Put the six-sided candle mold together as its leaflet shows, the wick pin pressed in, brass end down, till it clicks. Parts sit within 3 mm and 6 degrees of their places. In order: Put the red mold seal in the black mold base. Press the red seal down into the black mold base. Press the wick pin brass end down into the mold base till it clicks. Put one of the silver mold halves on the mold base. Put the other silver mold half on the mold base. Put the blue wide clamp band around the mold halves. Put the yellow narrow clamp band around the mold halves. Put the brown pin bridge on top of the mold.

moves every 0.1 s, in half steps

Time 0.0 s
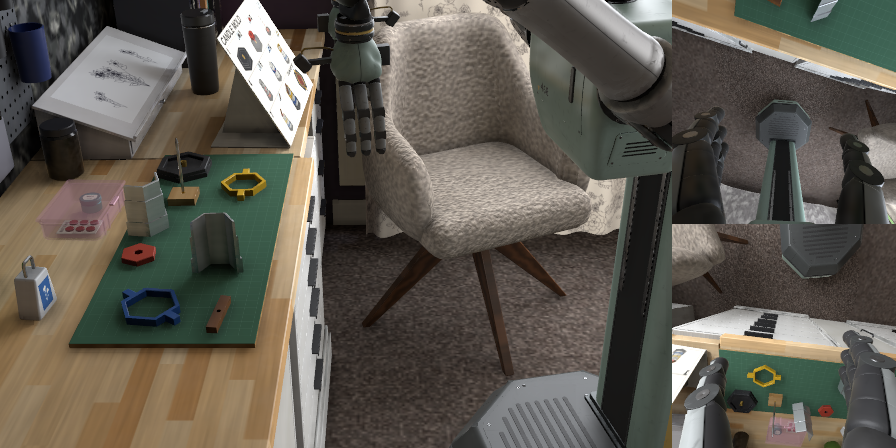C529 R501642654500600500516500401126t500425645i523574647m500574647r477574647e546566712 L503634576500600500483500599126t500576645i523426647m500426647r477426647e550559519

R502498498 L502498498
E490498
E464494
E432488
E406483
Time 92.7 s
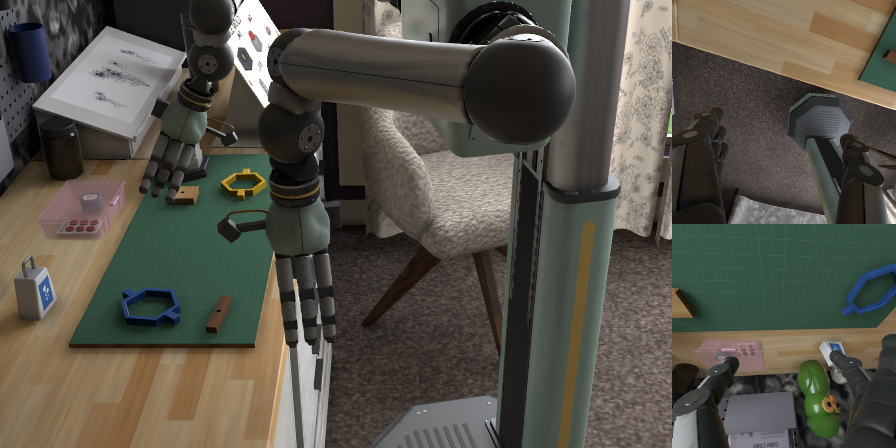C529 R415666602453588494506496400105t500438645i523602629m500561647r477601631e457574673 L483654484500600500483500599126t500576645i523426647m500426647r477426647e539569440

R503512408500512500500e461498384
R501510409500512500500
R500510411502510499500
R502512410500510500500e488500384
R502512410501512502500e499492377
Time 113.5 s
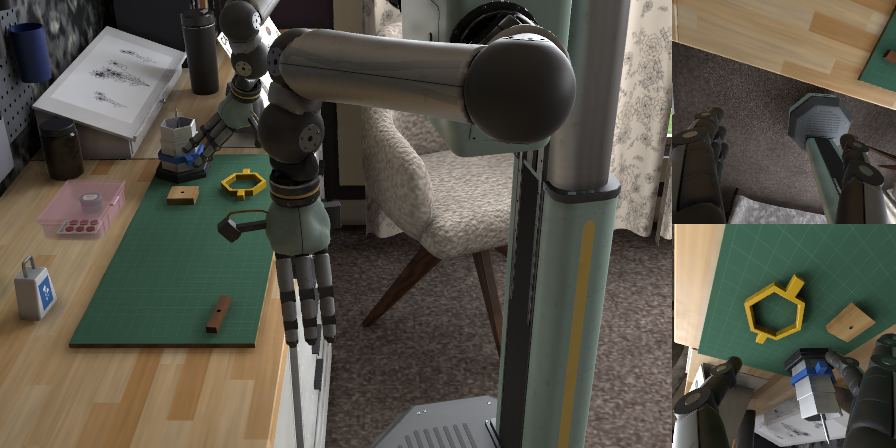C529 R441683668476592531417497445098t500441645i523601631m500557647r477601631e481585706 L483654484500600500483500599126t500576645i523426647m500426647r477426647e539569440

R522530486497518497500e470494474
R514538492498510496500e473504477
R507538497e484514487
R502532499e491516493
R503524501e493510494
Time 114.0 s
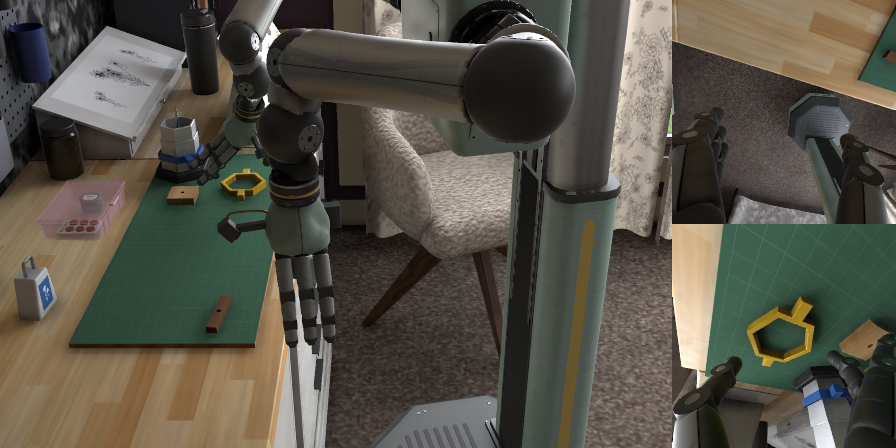C529 R443693666480593532413498451098t500441645i523601630m500557647r477601631e475586702 L483654484500600500483500599126t500576645i523426647m500426647r477426647e539569440

R503516501
R503508501
hold
hold
R500504500
R501510502
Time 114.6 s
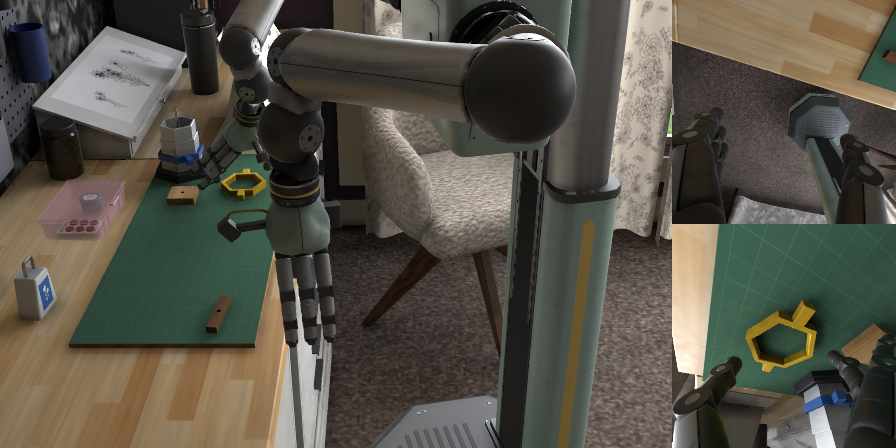C529 R443695666480593532413498451098t500441645i523601630m500557647r477601631e474587701 L483654484500600500483500599126t500576645i523426647m500426647r477426647e539569440

R501514502
R501516502
R501516502
R501516502499500503500
R500512500
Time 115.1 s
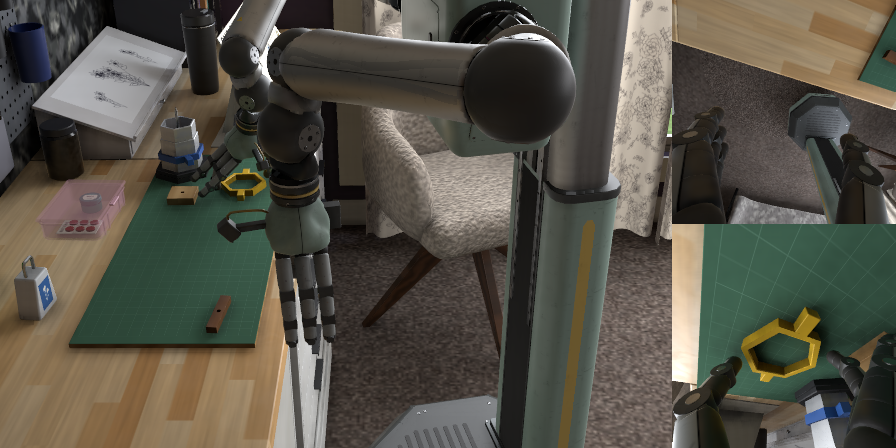C529 R443700667479593531413497451098t500441645i523601630m500557647r477601631e474590701 L483654484500600500483500599126t500576645i523426647m500426647r477426647e539569440

R501508502
hold
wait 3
R504502500
Rt500502500m500498500
Rt500506500m500495500
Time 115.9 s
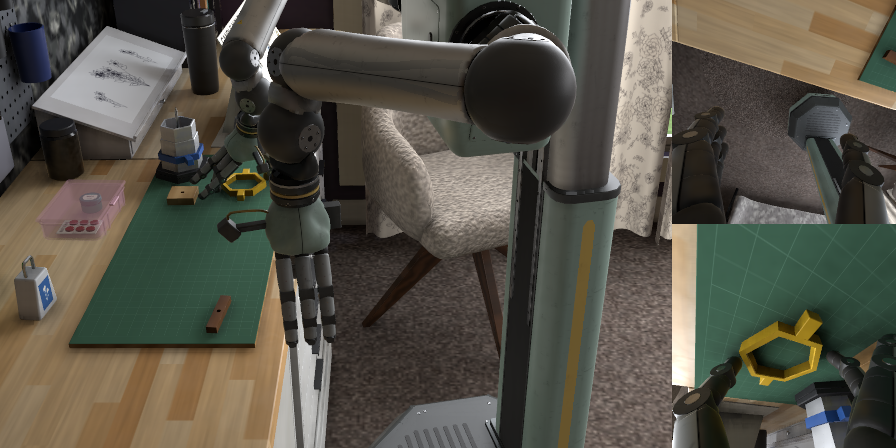C529 R443701667479593532413497450098t500441645i523601630m500557647r477601631e474590701 L483654484500600500483500599126t500576645i523426647m500426647r477426647e539569440

R504502500t500507500m500492500
Rt500510500m500495500
Rm500495500
Rt500503500m500495500
Rt500502500m500496500
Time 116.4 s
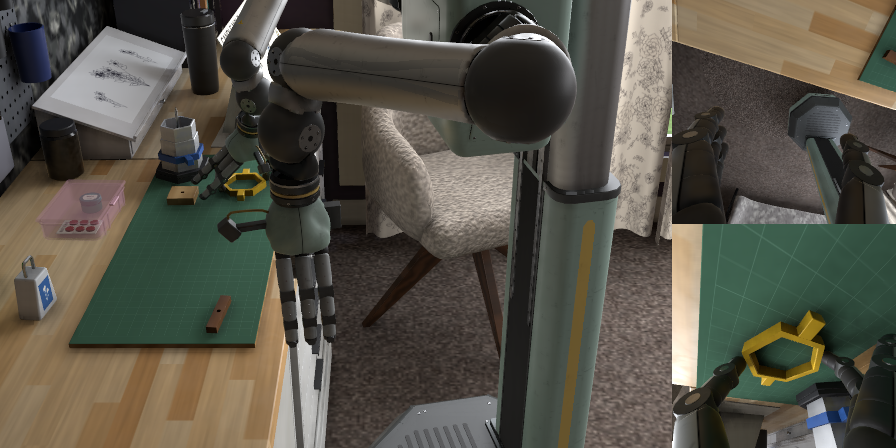C529 R443701667480593532413498450085t500447645i523601630m500549647r477601631e474590701 L483654484500600500483500599126t500576645i523426647m500426647r477426647e539569440

Rt500503500
Rt500505500
hold
Ri500501499m500494500r500501499
Rt500509500i500499501m500486499r500499501
Rt500514500i500495504m500479498r500496504
Rt500516500i500493506m500480498r500493505
Rt500514500i500493506m500483498r500492506
